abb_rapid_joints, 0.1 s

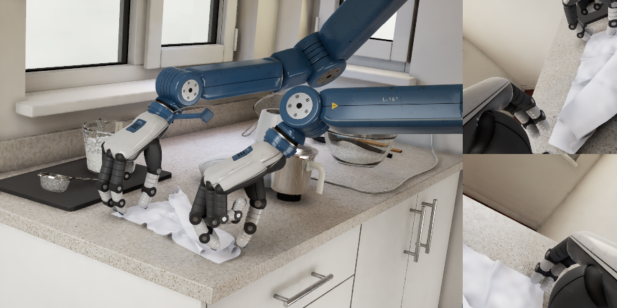R joints -19 41 20 93 42 -49 2, 530 -706 27, 0 0 -100, 97 -26 0, 39, tips 21 36 177, 34 96 178, 9 96 178, -14 57 94, -30 55 84. L joints 52 -13 -91 63 30 -52 41, 600 -401 50, 0 3 -100, -66 75 2, 31, tips 22 -40 176, 34 -92 178, 9 -93 178, -14 -57 94, -30 -56 85. Torso joints 671. Camera 1674 309 532, -81 -54 -24, -57 82 8
T_ROB_R: MoveAbsJ [-19.0,40.8,19.9,92.6,42.3,-49.3,2.5], vmax, fine, tool0;
T_ROB_R: g_MoveTo 38.6;
T_ROB_R: Set_thumb [21.2,36.4,176.6];
T_ROB_R: Set_index [33.5,96.1,178.1];
T_ROB_R: Set_middle [8.5,96.4,177.9];
T_ROB_R: Set_ring [-14.3,57.2,93.9];
T_ROB_R: Set_little [-30.4,55.2,84.3];
T_ROB_L: MoveAbsJ [52.2,-13.1,-91.2,62.8,29.5,-51.6,40.7], vmax, fine, tool0;
T_ROB_L: g_MoveTo 30.8;
T_ROB_L: Set_thumb [21.6,-40.4,176.2];
T_ROB_L: Set_index [33.5,-92.3,178.0];
T_ROB_L: Set_middle [8.9,-92.9,177.9];
T_ROB_L: Set_ring [-14.2,-57.1,93.7];
T_ROB_L: Set_little [-30.1,-55.7,84.8];
Set_torso [670.5];

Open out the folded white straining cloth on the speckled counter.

T_ROB_R: MoveAbsJ [-18.8,40.7,19.6,92.0,42.5,-48.8,2.1], vmax, fine, tool0;
T_ROB_R: g_MoveTo 39.0;
T_ROB_R: Set_thumb [21.3,36.5,176.6];
T_ROB_R: Set_index [33.3,96.4,178.1];
T_ROB_R: Set_little [-30.1,55.3,84.4];
T_ROB_L: MoveAbsJ [50.8,-14.2,-91.1,63.4,23.1,-56.4,51.4], vmax, fine, tool0;
T_ROB_L: g_MoveTo 30.6;
T_ROB_L: Set_thumb [21.7,-40.3,176.2];
T_ROB_L: Set_index [33.5,-92.7,178.8];
T_ROB_L: Set_middle [8.9,-92.6,178.4];
T_ROB_L: Set_ring [-14.2,-57.1,93.8];
T_ROB_L: Set_little [-30.4,-55.7,84.9];
